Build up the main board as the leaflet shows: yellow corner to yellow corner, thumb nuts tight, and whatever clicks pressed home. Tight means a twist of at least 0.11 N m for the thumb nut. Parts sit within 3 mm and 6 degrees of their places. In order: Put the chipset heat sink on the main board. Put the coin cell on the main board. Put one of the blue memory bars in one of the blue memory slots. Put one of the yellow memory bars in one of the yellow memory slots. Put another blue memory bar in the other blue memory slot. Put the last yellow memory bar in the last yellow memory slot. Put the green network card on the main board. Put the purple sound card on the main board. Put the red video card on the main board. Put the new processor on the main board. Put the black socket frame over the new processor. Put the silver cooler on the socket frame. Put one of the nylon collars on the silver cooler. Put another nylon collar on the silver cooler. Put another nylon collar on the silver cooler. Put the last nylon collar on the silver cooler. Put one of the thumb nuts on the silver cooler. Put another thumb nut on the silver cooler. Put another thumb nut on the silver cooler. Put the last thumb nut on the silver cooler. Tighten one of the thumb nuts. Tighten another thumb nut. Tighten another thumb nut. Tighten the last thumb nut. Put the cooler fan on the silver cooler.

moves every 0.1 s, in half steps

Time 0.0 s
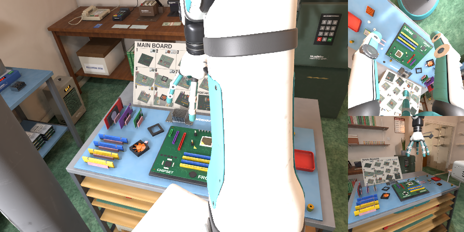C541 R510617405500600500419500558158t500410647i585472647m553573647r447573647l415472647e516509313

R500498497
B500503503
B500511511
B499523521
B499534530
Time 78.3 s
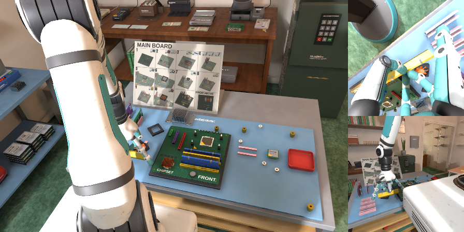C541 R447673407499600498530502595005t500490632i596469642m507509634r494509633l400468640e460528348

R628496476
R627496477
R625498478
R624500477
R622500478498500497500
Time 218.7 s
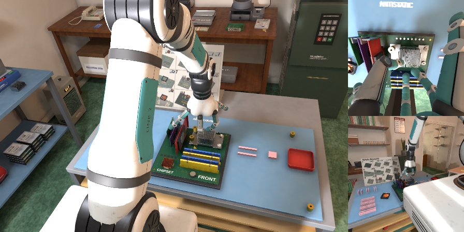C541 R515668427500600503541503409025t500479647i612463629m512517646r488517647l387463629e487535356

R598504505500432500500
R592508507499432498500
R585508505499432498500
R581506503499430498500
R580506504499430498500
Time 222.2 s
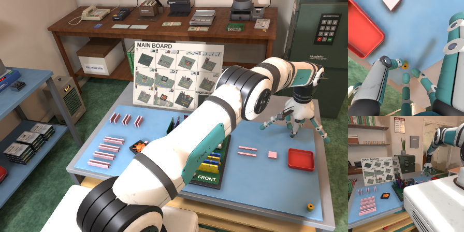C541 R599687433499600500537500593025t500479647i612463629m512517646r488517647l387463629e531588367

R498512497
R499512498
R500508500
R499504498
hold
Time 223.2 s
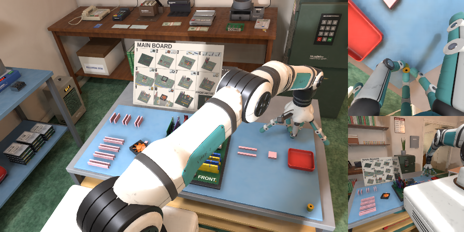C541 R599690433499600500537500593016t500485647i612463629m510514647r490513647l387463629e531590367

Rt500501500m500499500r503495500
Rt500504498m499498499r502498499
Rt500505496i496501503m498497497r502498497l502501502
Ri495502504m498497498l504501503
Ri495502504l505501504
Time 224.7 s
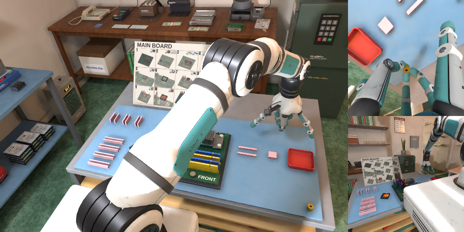C541 R584679432500600500537500593015t500486647i603466638m509513647r491512646l398466637e524571366

R378472492500498500500
R372474494i500501500l501501501
R373472496i498501502
R378472495498498501500
R380474491
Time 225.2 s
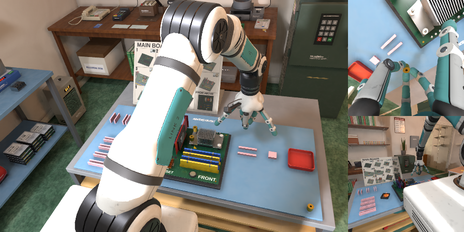C541 R550672431501600500535500594015t500486647i604467637m509513647r491512646l399467638e506549363

R381478490i502499498m498496498r501498499
R400494491
R428516496
R462528498
R487528499501498502500
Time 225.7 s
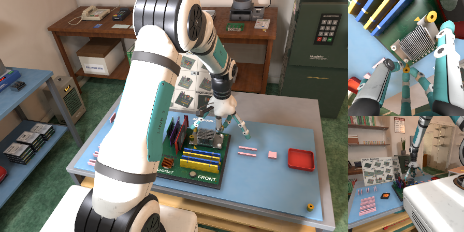C541 R530674430500600500535500594014t500486647i602467638m509513647r491512646l399467638e496543362

R500518497
R502506496
R500500497
hold
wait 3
R503498498
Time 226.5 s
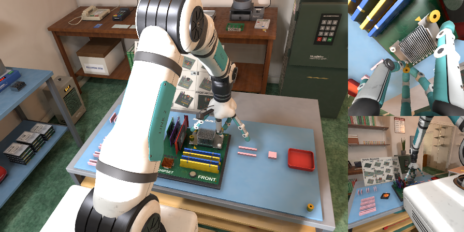C541 R530676430500600500534500594014t500486647i602467638m509513647r491512646l399467638e496544363

hold
hold
hold
R499502498
R500506500
R500506500
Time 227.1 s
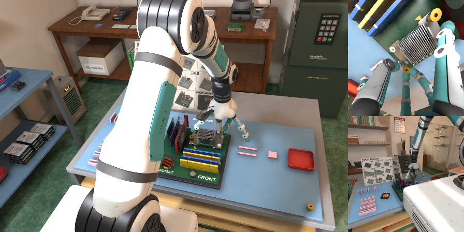C541 R530677430500600500534500594014t500486647i602467638m509513647r491512646l399467638e497544364

R502504499
R502504499
R502504499
R500504497
R500504497t500503499i503499498r501499500
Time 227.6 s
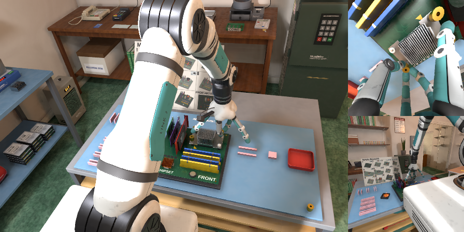C541 R530679430500600500534500594014t500485647i602467638m509512646r491512646l399467638e497545364

Rt500502499i501500499m500499500r501500500
Rt500500499i500500501m501501500r500501500
Rr499501500
Rt500499500m501502500r499501500
Rt500499500m501502500r498502500
Rr499501500
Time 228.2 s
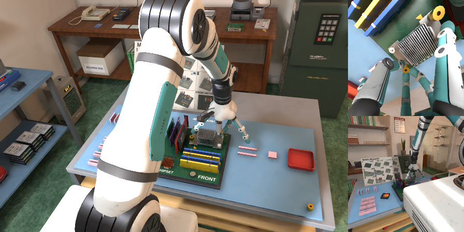C541 R530679430500600500534500594018t500483647i602467639m510514646r490514646l399467638e497545364

hold
hold
R502480499t500499499r499501500
R504462495500502500500t500495499i504499497m502502500r498503500l497499498
R522456472500504500500i506498495l493498495
R542462445500506500500t500497500i505498496l491497493
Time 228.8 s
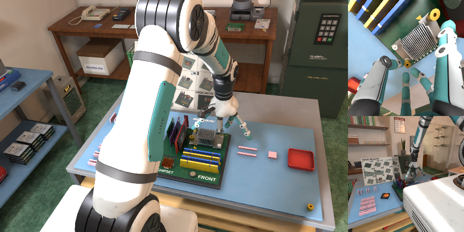C541 R532673428500600500536500593024t500479646i604466637m512516646r488516646l397467637e497542361

R558482423500510500500i504498496l492497493
R569502411500514500500i504499497l494498495
R575514403498516501500i504499497
R576514400498518501500i505499496
R573512400499518498500
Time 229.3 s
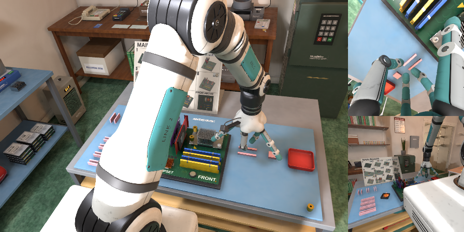C541 R550673404499600500548500588026t500478646i609465633m513517646r488517646l387463629e505538350

R571510404499518498500i504498496
R571512404499520498500i503499497
R572516405499520498500
R572514405500518500500
R573512407500518500500i503499497
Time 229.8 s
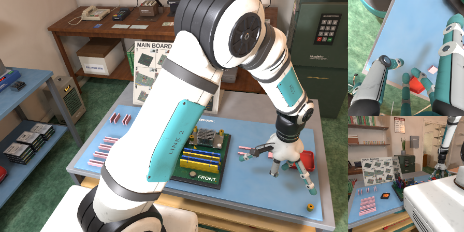C541 R570677378499600501562500578026t500478646i611464631m513517646r488517646l387463629e515538339

R572510408499516498500
R565512413499512498500
R551520428499510498500
R537528446499508498500
R520530470
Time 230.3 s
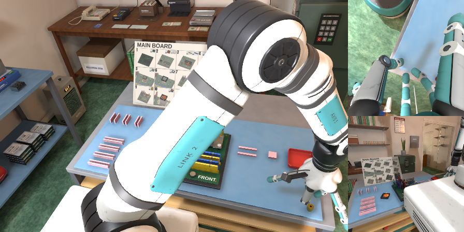C541 R586682357500600501571500570026t500478646i612464630m513517646r488517646l387463629e525543331

R506526488499502498500
R499514496
hold
hold
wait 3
R497498500
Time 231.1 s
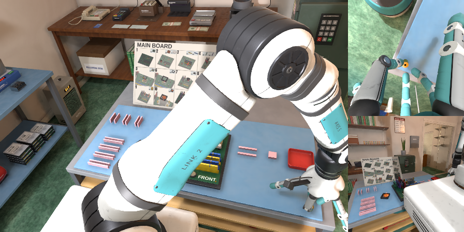C541 R587686356500600500572500570026t500478646i612464630m513517646r488517646l387463629e527545331

R496498501
hold
hold
hold
R496498495
R496498491
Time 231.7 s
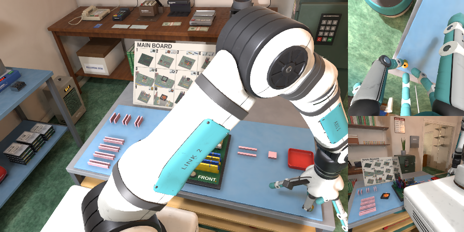C541 R587686356500600500572500570026t500478646i612464630m513517646r488517646l387463629e527545331

R497504492
R498510497
R500512500
R500512500
R497510500
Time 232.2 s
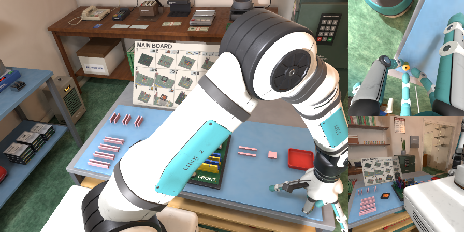C541 R587689355500600500572500570026t500478646i612464630m513517646r488517646l387463629e529546331

R497508500
hold
R499500498
Rt500501500i501500499m499499500r501499500
Rt500505500m497497500r503496500
hold
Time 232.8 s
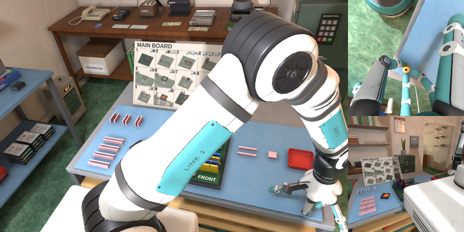C541 R587690355500600500572500570024t500480646i611464631m512516646r488516647l387463629e529547332

Rt500505500i502499498m497496500r503496500
Rt500505500m497496500r503496500
Rt500505500m497496500r503496500
Rt500499500m497496500r502498500
Rt500503498m499498498r502498498
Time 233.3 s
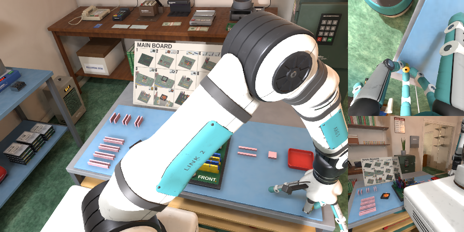C541 R587690355500600500572500570014t500485647i612464630m509512648r491512648l387463629e529547332

Rt500504497i498501502m498498497r502497497l503501502
Ri496501503m499499498l504501504
Ri496501504r501498499l505502504
Ri497501503m498498499l506502505
hold
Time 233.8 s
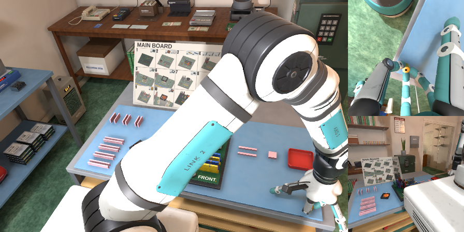C541 R587690355500600500572500570014t500485646i607465634m509512646r491512647l393465634e529547332

R499496498t500503499l505502504
R499482498
R494466502
R479454515
R460452537
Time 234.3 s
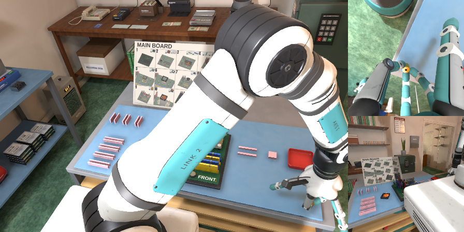C541 R585684357500600500572500570014t500485647i606465635m509512647r491512647l397467638e525543331

R439460559500502500500
R422472574
R418478582
R418478584501502502500
R418478582501504502500
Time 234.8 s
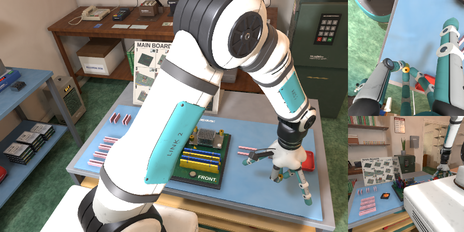C541 R566677377500600500573500569014t500485647i606465635m509512647r491512647l398467638e512536338

R420478580
R420480580501502502500
R420478580501502502500
R418478582501502502500
R418480582501502502500
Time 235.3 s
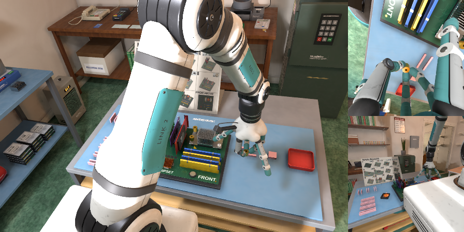C541 R544671400500600500575500567014t500485647i606465635m509512647r491512647l398467638e500533346

R423484578501502502500
R430490571501502502500r503497498l501500500
R447508553
R464526536
R483532517
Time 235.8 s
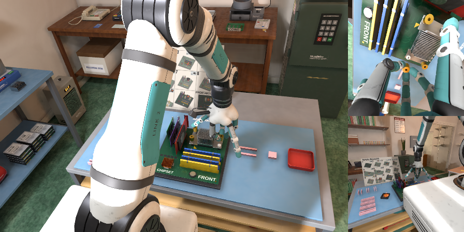C541 R527672417500600500575500566014t500485647i606465635m509512647r492512647l399467638e494536355

R495528504
R500516497502502499500
hold
hold
hold
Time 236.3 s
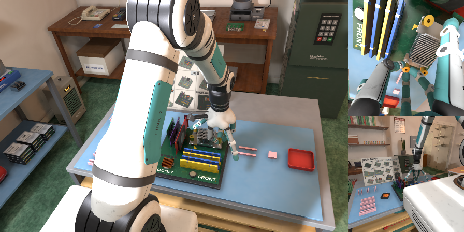C541 R526676418500600500576500565014t500485647i606465635m509512647r492512647l399467638e494538357

hold
R502498499
R503498498
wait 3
R498500497
R494502495
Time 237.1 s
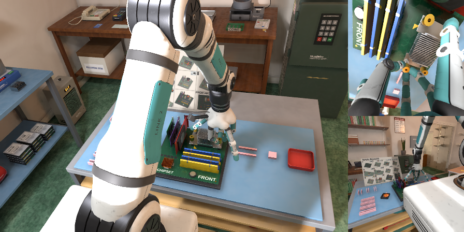C541 R526676418500600500576500565014t500485647i606465635m509512647r492512647l399467638e495538357

R495502496
R496502498
R499504498
R500504497
R500504497
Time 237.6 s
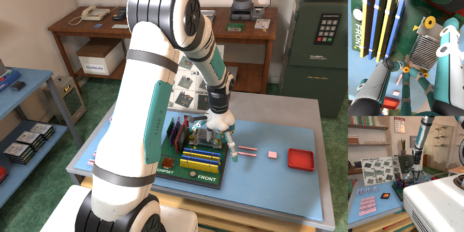C541 R526678418500600500576500565014t500485647i606465635m509512647r492512647l399467638e495538358

R500504497
R500504497
R500504497t500502499i500500499m498499499r501498499
R500504497t500501500m499500500r500499500
Rt500499500m500501500r500501500
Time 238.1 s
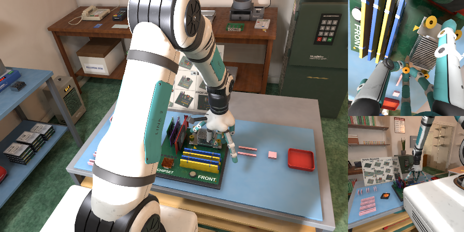C541 R526679417500600500576500565014t500484647i603466637m509512647r491511647l399467638e495539358

Ri502499498m501501500r500501500
Rt500499500m501501500r500502500
Rt500499500m501501500r499502500
Rt500499500i504499497m501501500
hold
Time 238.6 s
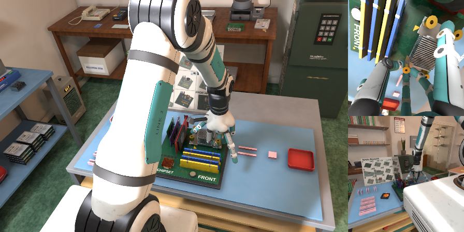C541 R526679417500600500576500565018t500483647i603466638m510514647r490514647l399467638e495539358

hold
Rl499500500
hold
R499496498
R499484498
R499470498
